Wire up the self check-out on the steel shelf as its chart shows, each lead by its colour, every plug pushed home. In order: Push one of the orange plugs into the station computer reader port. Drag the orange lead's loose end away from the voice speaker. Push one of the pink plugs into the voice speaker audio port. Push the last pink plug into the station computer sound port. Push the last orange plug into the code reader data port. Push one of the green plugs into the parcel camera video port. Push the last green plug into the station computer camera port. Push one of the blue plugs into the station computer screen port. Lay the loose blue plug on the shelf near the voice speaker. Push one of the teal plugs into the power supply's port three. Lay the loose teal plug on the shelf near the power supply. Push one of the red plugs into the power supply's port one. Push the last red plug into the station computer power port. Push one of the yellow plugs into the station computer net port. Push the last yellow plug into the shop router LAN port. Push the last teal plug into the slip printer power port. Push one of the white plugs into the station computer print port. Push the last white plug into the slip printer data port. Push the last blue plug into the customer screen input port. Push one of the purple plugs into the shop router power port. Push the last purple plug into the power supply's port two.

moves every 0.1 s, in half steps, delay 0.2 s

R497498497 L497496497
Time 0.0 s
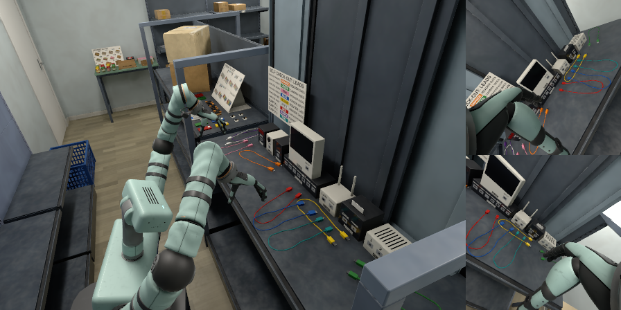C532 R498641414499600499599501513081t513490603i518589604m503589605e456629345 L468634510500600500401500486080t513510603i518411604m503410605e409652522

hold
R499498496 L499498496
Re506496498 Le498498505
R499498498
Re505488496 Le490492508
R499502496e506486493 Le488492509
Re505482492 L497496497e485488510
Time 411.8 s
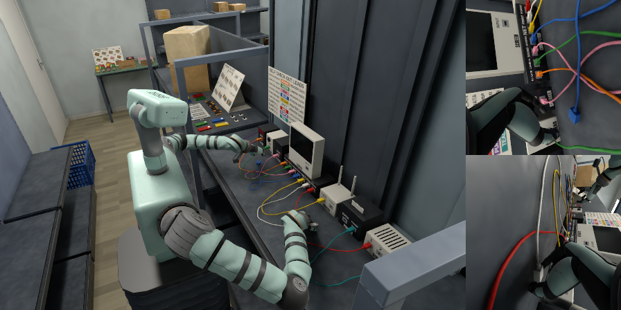C532 R564715451571570508488500599016t512519604i513560605m506536562e523672354 L519700566513571570402500518020t513484604i513438605m506463562e419668557

Rt500505500i500495500
Rt500504500i500495500
Rt500504500i500495500
Rt500504500i501495500
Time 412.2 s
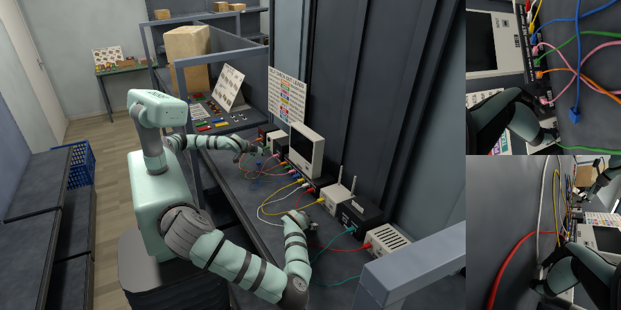C532 R564715451571570508488500599008t513525604i513554605m506536562e523672354 L519700566513571570402500518020t513484604i513438605m506463562e419668557

Rt500502500i500498500
Rt500505498i501494498m500500499
Rt501511496i502488495m500500498
Rt502516494i503484493m500500497
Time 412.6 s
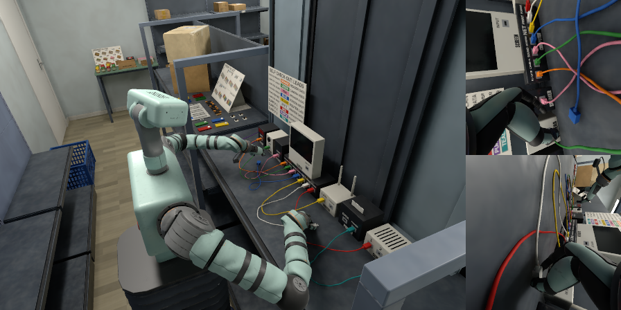C532 R564715451571570508488500599005t513526605i513552606m506536562e523672354 L519700566513571570402500518020t513484604i513438605m506463562e419668557

Ri503485495
Rm500500497
Ri502486495m500500497
hold
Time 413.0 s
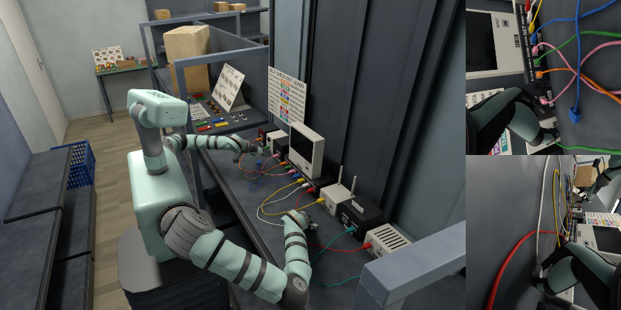C532 R564715451571570508488500599003t513527604i515550605m506536559e523672354 L519700566513570570402500518020t513484604i513438605m506463562e419668557

Ri501485494m500500497
hold
hold
R497490499m500500498
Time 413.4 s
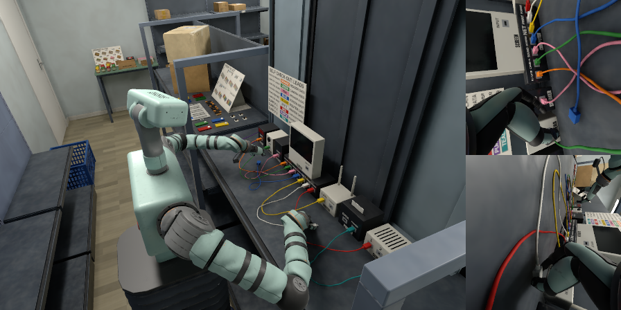C532 R564715451571570508488500599003t513527604i513550605m506536556e523672354 L519700566513571570402500518020t513484604i513438605m506463562e420668557

R499478498500498500500
R504460494500494500500
R511448489500490500500m500501499
R526444479500484500500
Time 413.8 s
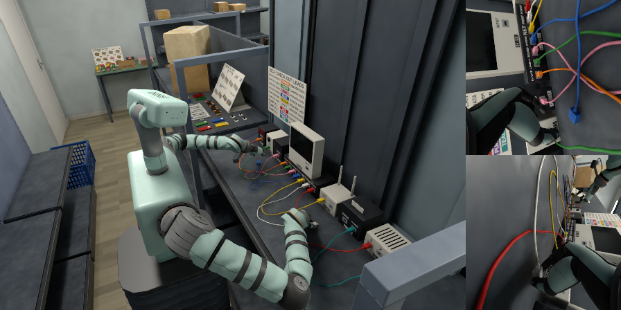C532 R565709451571570511485500599003t513527604i513550605m506536554e525668353 L519700566513571570402500518020t513484604i513438605m506463562e419668557

R540446470501480502500
R552460467501478502500
R558476472501478502500
R549490481500484500500
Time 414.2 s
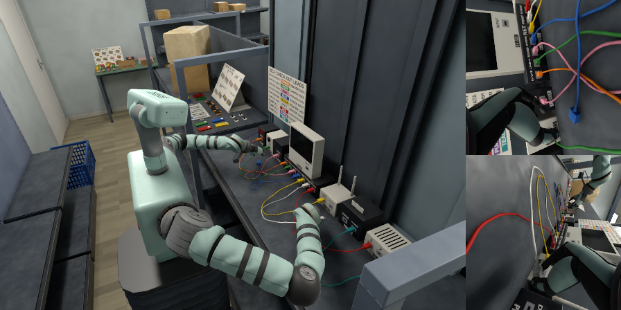C532 R573700446568570520472500596004t513527604i513550605m506537553e529651349 L519700566513570570402500518020t513484604i513438605m506463562e419668557

R532494490500492500500
R515496494500496500500e507482512
hold
hold
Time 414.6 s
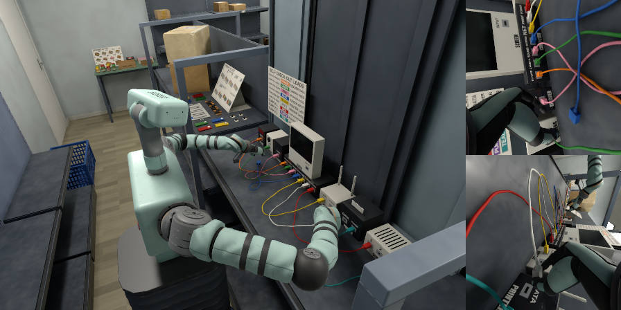C532 R581699444566570525464500593004t513527604i513550605m506537553e531641351 L519700566513571570402500518020t513484604i513438605m506463562e419668557

hold
hold
hold
hold
R505510502500496500500
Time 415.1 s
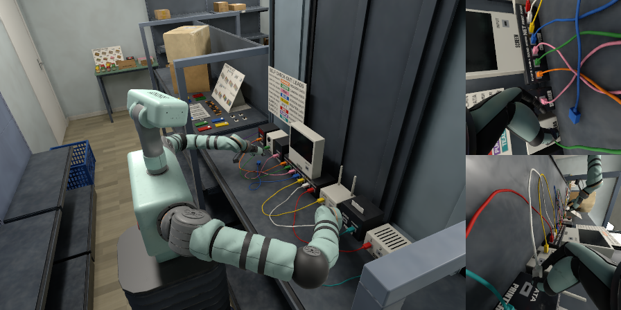C532 R581699444566570525464500593004t513527604i513550605m506537553e531641351 L519700566513570570402500518020t513484604i513438605m506463562e419668558

R512522504500492500500
R519526506502488499500
R524524508503488501500
R519516506
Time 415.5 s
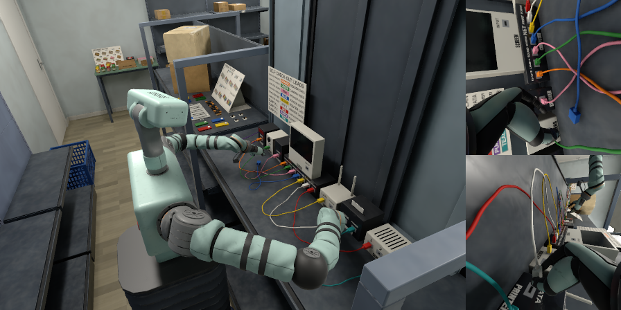C532 R585705446564571530458499591004t513527604i513550605m506537553e531648353 L519700566513571570402500518020t513484604i513438605m506463562e419668557

R512506504502498499500
R505498502
hold
hold
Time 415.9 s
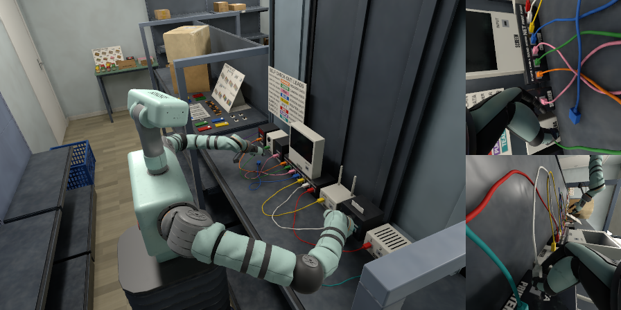C532 R588706447563570532456498590004t513527604i513550605m506537553e531654356 L519700566513570570402500518020t513484604i513438605m506463562e419668558

hold
R502498499
R504498500
R509498501
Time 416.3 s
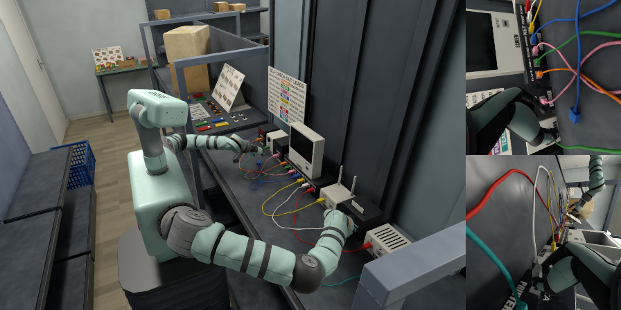C532 R588706447563570532456498590004t513527604i513550605m506537553e531654356 L519700566513570570402500518020t513484604i513438605m506463562e419668558

R511498502
R510496503
R507496502
hold
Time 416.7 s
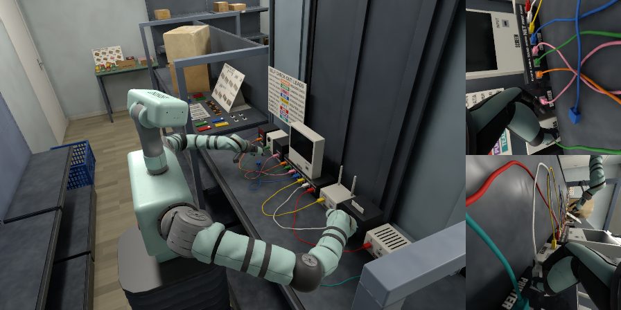C532 R590706448563571532456498590004t514527604i513550605m506537553e531656358 L519700566513570570402500518020t513484604i513438605m506463562e419668558

R504498500
hold
hold
R509496501t500517494i504482492m500500499
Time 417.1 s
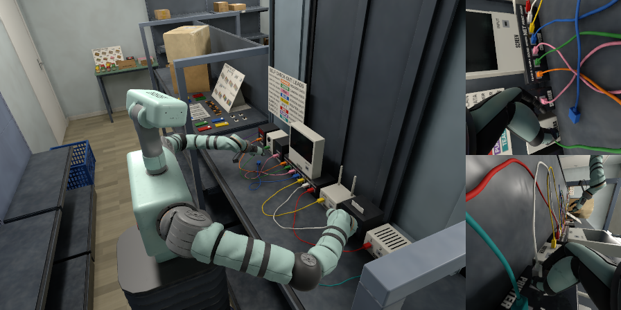C532 R590706448563571532456499590004t515527604i513550605m506537553e531656359 L519700566513570570402500518020t513484604i513438605m506463562e420668557

R515496501499498498500t501523491i505477489
R518496502t500524490i503476488
R518500502500498500500
hold
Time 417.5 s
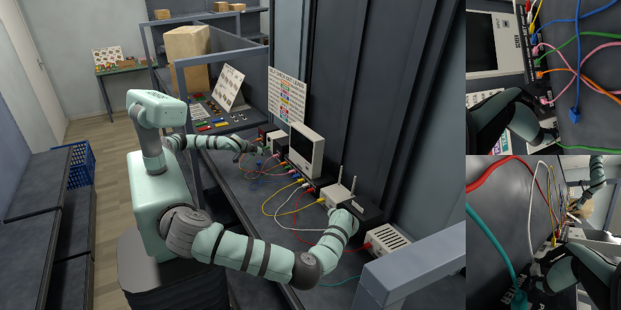C532 R592706448563570533455499589003t515528604i514550605m506537553e531657361 L518700566513570570402501518020t513484604i513438605m506463562e420668557

R513498499
hold
hold
R510496498t499512496i502487495
R507496497t500499500i500499500
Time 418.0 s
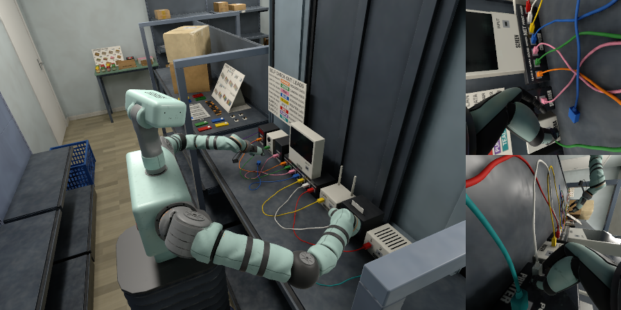C532 R592706448563571533454499589003t516529604i513550605m506537553e531658362 L518700566513570570402501518020t513484604i513438605m506463562e420668557

R505496496i500501500
Rt500498500i500501500
Rt499497500i500501499
Rt499496500
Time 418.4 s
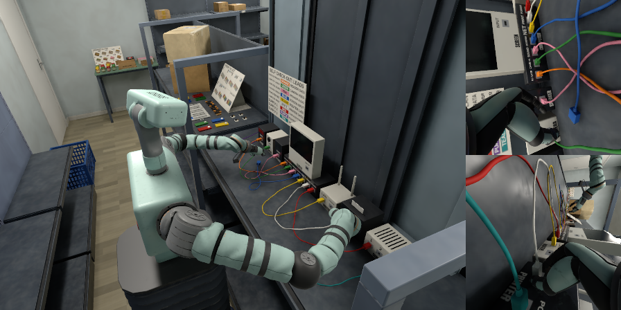C532 R593706448563571533455499589005t517528604i513553605m506537553e531657361 L519700566513571570402500518020t513484604i513438605m506463562e420668557

Rt498493501i500504500m500499504
R499496496t496492501i500504500m500499506
R494494496t495491501m500498506
R490490495t494492501m499500505
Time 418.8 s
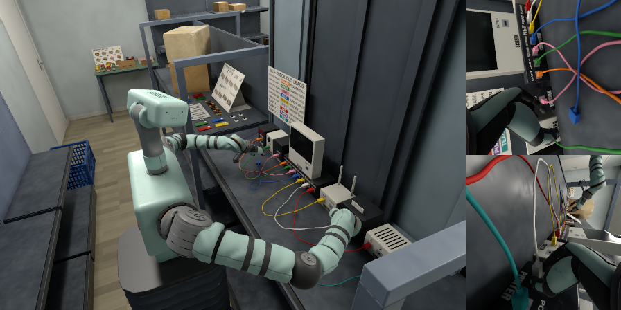C532 R593706448563570533455499589010t516524604i513557605m506536556e531657361 L519700566513570570402500518020t513484604i513438605m506463562e420668558

R483484494t495494501m499501504
R473478491500502500500t497498500e502466476
R463464488499510498500t501502500i500499500m500500502e503442469
R458454486497514499500t502504500m500500501e505420473
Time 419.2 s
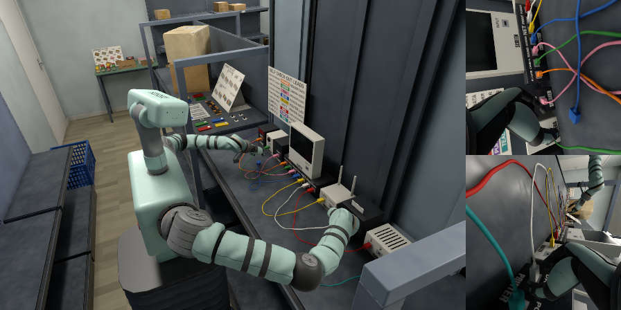C532 R589704447563570532456499590019t510516605i513559605m505536561e531653357 L519700566513570570402500518020t513484604i513438605m506463562e419668558

R461458487498512501500m500500501e501424480
R471470492500508500500e502442495
R484484498500504500500
R493496498
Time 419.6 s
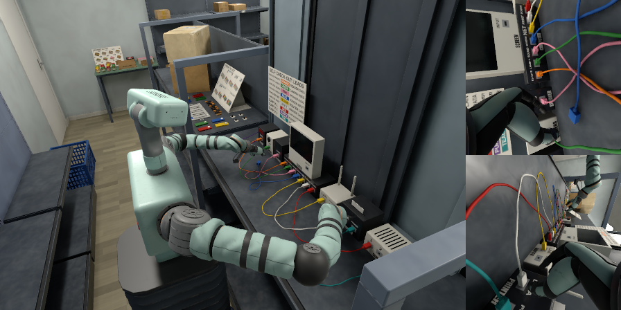C532 R582695444567570526464500593015t512520605i513558605m505536562e532637352 L519700566513570570402500518020t513484604i513438605m506463562e419667557

hold
hold
L498508501500502500500
L500520504500504500500
